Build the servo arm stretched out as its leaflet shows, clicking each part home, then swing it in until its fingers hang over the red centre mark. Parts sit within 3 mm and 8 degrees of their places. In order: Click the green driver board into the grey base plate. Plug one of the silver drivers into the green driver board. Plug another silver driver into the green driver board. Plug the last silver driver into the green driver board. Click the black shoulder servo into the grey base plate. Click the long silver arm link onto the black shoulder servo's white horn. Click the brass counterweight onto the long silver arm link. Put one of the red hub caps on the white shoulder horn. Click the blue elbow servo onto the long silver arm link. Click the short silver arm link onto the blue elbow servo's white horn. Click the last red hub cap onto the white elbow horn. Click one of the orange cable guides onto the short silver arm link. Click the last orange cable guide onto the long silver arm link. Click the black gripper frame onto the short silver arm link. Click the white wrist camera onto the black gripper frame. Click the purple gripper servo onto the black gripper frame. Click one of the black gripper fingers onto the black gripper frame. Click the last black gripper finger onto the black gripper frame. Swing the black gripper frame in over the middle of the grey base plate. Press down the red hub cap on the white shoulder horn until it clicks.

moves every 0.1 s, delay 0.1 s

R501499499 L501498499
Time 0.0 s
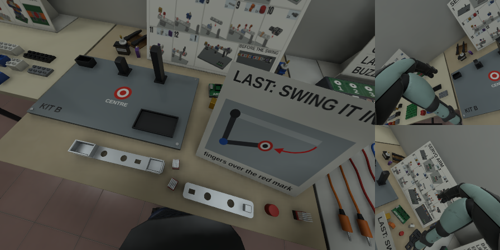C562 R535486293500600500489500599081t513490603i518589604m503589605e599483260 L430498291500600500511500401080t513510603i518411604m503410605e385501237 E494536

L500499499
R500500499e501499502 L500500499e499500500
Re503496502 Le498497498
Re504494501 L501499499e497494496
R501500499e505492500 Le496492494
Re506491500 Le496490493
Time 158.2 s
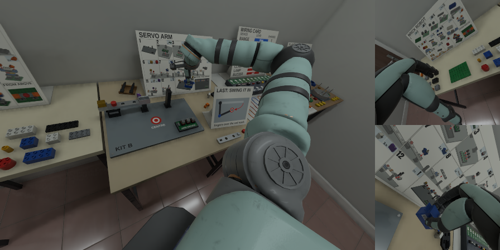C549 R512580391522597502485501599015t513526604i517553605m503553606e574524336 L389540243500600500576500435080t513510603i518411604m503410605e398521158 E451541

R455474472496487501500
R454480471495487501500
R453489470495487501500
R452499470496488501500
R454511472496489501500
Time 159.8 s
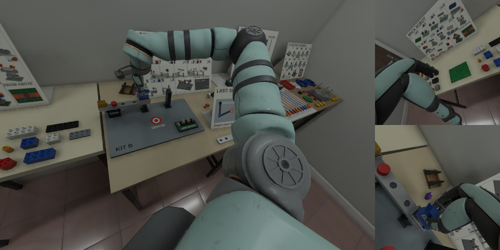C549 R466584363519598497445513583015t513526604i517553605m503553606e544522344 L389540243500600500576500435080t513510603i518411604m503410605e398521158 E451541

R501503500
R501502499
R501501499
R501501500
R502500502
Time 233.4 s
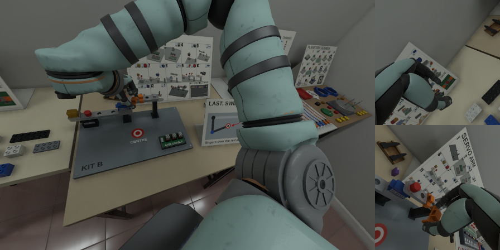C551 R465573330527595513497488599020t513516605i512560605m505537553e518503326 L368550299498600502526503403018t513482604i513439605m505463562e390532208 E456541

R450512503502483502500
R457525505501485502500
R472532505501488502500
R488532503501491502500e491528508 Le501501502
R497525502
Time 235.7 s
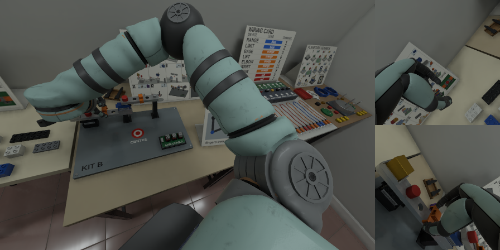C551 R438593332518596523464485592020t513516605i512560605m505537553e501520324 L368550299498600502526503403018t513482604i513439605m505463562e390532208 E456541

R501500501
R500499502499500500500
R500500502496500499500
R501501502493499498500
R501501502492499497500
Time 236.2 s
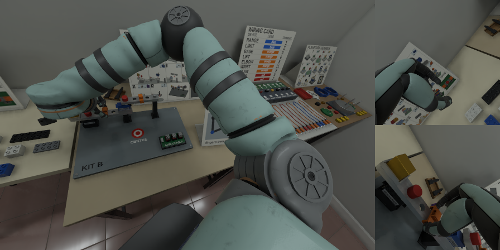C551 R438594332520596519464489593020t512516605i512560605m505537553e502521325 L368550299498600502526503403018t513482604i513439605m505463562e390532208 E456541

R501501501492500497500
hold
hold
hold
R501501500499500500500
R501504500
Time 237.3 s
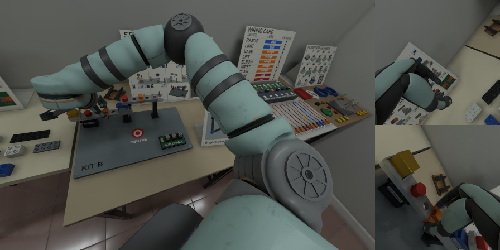C551 R438596333523597510464499593020t512517604i512560605m505538553e503524327 L368550299498600502526503403018t513482604i513439605m505463562e389532209 E456541

R501498500
R501496500
R501495500
hold
hold
Rt501510499i501492499
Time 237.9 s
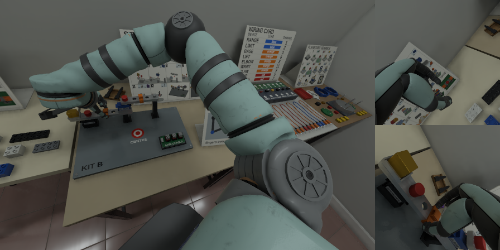C551 R438595332523597510463499593020t514516604i513560605m505538552e503523327 L368550299498600502526503403018t513482604i513439605m505463562e390532208 E456541

Rt500503500i500497500
Rt500499500i500501500
Rt500499500
Rt500499500i500502500
R501498499t500498500i500502500
Rt500495500i500506500m500500502
Ri500507500m500499505
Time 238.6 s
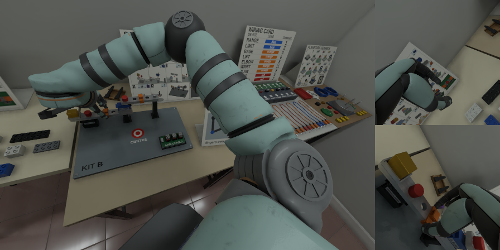C551 R438595333523597510463499593024t513513605i513562606m505538552e503523327 L368550299498600502526503403018t513482604i513439605m505463562e390532208 E456541

Rm500500505
Rm500500505
R502496500500501500500m500500505
R502485500500503500500m500499504
R504472501500507500500
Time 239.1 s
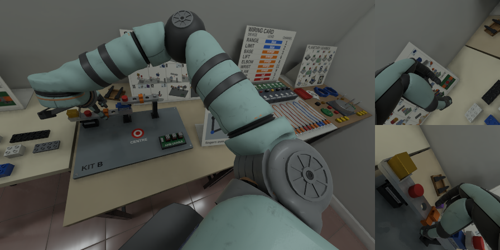C551 R438595333523597510464499593032t513509605i513569606m505537560e503523327 L368550299498600502526503403018t513482604i513439605m505463562e390532208 E456541

R511462503500517501500t499501500
R519459505500526501500m500500501
R527465508500531501500
R534474511500532502500e512489502
R537483513501533502500
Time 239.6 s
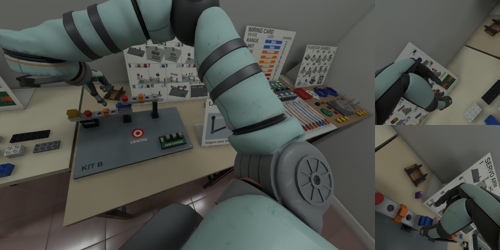C551 R446577335523597501500499600031t513510605i513569606m505537562e507511324 L368550299498600502526503403018t513482604i513439605m505463562e390532208 E456541

R538490512501533501500
R537493511501532500500
R536496511501533500500
R536498511501533501500
R535500511501533501500
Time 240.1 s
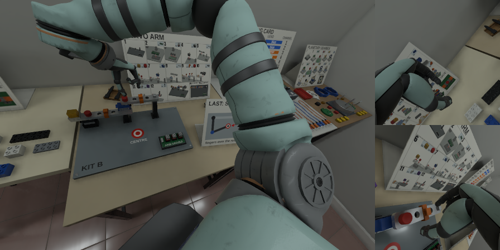C551 R465572341516598489559499581031t512510605i513569606m505537562e516508328 L368550299498600502526503403018t513482604i513439605m505463562e390532208 E456541

R534501510501533500500
R533502509502532500500
R533503509502532500500e520512512
R532503509501532500500e520512511
R532504508501532499500e519507507
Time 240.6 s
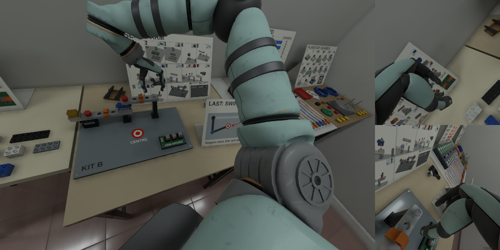C551 R482573347506599485595499531031t512510605i513569606m505537562e528511334 L368551299498600502526503403018t513482604i513439605m505463562e390532208 E456541

R531504508502533499500
R530504508502533499500
R530505508501532499500
R530505508501532499500
R530505507502531499500
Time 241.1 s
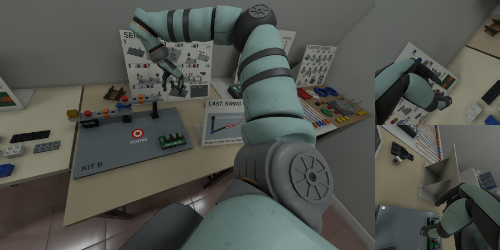C551 R499576353497599487595498469031t513510605i513569606m505537562e543516338 L368551299498600502526503403018t513482604i513439605m505463562e389532208 E456541

R530505507502531499500
R529506507501532499500
R529506507501532498500
R530506507501532498500
R530507507501532498500
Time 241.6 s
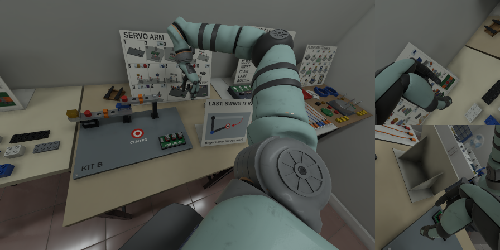C551 R515580358493600493559498419031t513510605i513569606m505537562e561524339 L368550299498600502526503403018t513482604i513439605m505463562e389532208 E456541

R530508507500532498500
R530508507500532499500
R530508508500532498500
R531508508500532498500
R532509508500532498500
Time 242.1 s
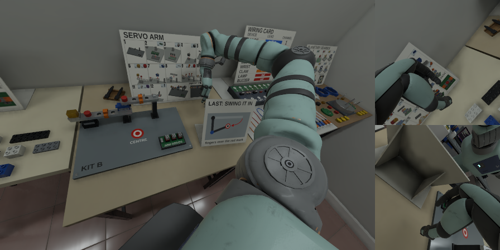C551 R531585363494600498500498400031t513510605i513569606m505537562e577529334 L368550299498600502526503403018t513482604i513439605m505463562e389532208 E456541

R533511508500532498500
R534512509500532499500
R535514509499531499500
R536516510499531499500
R535518510500530499500
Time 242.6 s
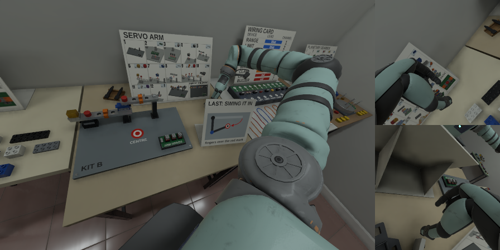C551 R550593369496600499442497418031t512510605i513569606m505537562e589528327 L368550299498600502526503403018t513482604i513439605m505463562e389532208 E456541

R531519508500526499500
R522518505499520499500
R513515502500513499500
R506508500501506499500
R501501499500502500500
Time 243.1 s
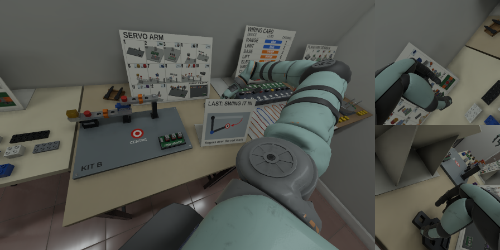C551 R564604374498600499413497451031t512510605i513569606m505537562e593529324 L368550299498600502526503403018t513482604i513439605m505463562e389533208 E456541

hold
hold
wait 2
R499497498
R498497497
hold
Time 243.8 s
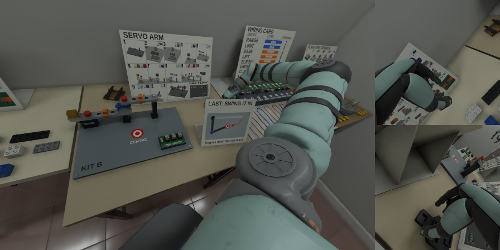C551 R564604374498600498412497453031t512510605i513569606m505537562e593529324 L368551299498600502526503403018t513482604i513439605m505463562e389533208 E456541

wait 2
Ri500501500
Rt500496500i500505500m500500506
Rt500489500i502512500m499508525
Rt500483499i504516499m498532539
Rt500484498i504512499m499550533
Ri503508498m500538517
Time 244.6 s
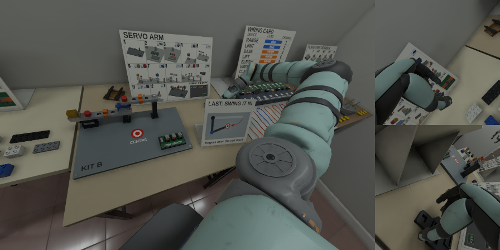C551 R564604374498600498412497453051t512500605i515581606m504545589e593529324 L368551299498600502526503403018t513482604i513439605m505463562e389533208 E456541

Ri501504499m500522502
Rm500511500
hold
hold
hold
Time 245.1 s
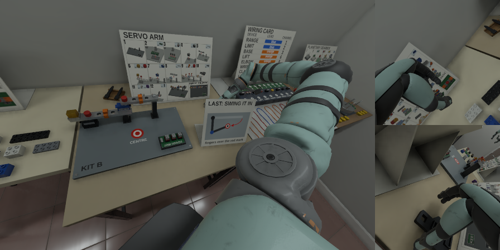C551 R564604374498600498412497453081t512490603i517589604m504589606e593529324 L368551299498600502526503403018t513482604i513439605m505463562e389533208 E456541

hold
R500499499t500508501i500493501m500497499
R500500499t500513501i500488501m500491499
R500501499t500516501i500485501m500489500
R500501499501500500500t500514500i500487500m500487500
R499501499t500506500i500495500m500487500
R499501499t500505500i500495500m500490500
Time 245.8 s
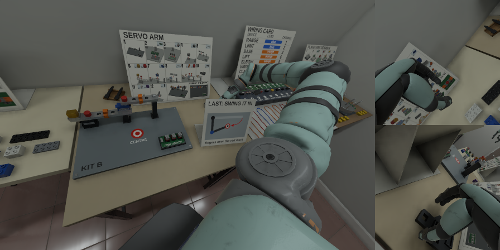C551 R564605374498600499412497453057t512506604i517573605m504578605e593529324 L368551299498600502526503403018t513482604i513439605m505463562e389533208 E456541

R500506499500499500500m500495500
R500511499t500504500i500498500m500501500
R500511499t501510500i500495500m500499500
R500508499t500503500i500498500
R500504498t500498500i501500500
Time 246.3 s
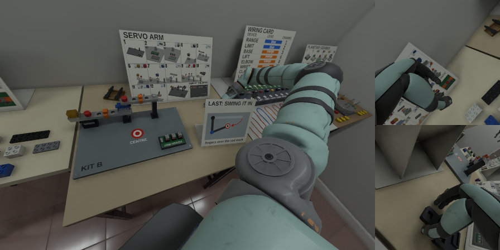C551 R564610374498600499412497452043t513513604i517568605m504570605e591531326 L368551299498600502526503403018t513482604i513439605m505463562e389533208 E456541

hold
Rt500503500i500495500m500495500
Ri500495500
Ri500495500m500495500
Rt500504500i500495500m500495500
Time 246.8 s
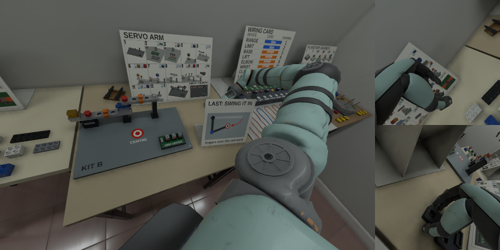C551 R564611374498600499412498452037t512515604i518563605m504565605e591532326 L368551300498600502526503403018t513482604i513439605m505463562e389533209 E456541

Ri500495500m500495500
Rt500504500i500495500m500495500
Rt500505500i500494500m500495500
Ri500494500m500495500
Rt500506500i500494500m500495500
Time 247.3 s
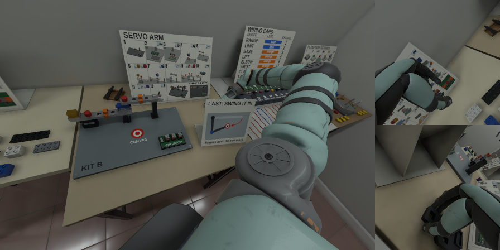C551 R564611374498600499412498452028t512516605i518556606m504557605e591531326 L368551300498600502526503403018t513482604i513439605m505463562e389533209 E456541

Rt500501500i500500499m500497500
Rt501509498i500495498m500499499
Rt502517496i499491497m500497498
Rt502523494i499487496m500495498
Rt502521495
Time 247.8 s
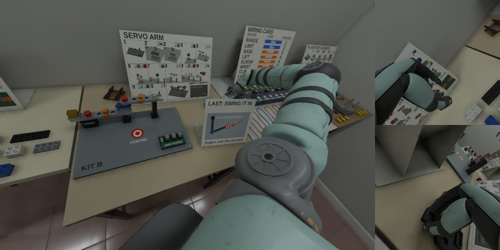C551 R564611374498600499412498452024t513518604i518553605m504555605e591531326 L368551300498600502526503403018t513482604i513439605m505463562e389533209 E456541

Rm500494498
R500498498
R500496499
R500493499
R500489498
R500487498
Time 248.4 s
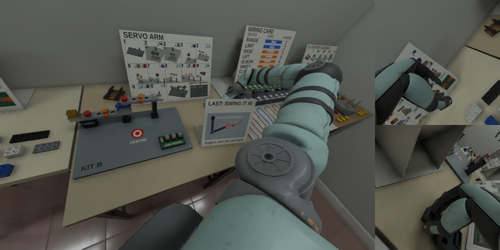C551 R564610374498600499412498452023t512518605i518553605m504554605e591531326 L368550299498600502526503403018t513482604i513439605m505463562e389532208 E456541

R500487499
R500490499
hold
hold
hold
L500500498
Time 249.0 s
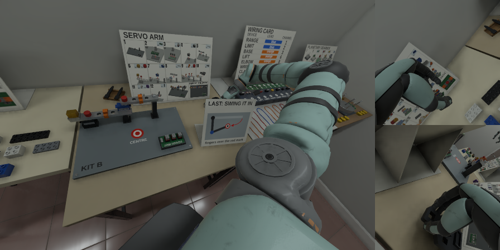C551 R564606374498600499412498452023t512518605i518553605m504554605e592529324 L368551299498600502526503403018t513482604i513439605m505463562e389532208 E456541

R500499498e497499503 Le501500502
Re496497505 Le503497502
Re495495506 L500499499e504494502
Re494494507 Le505492501
R499499499e494493507 Le506491501
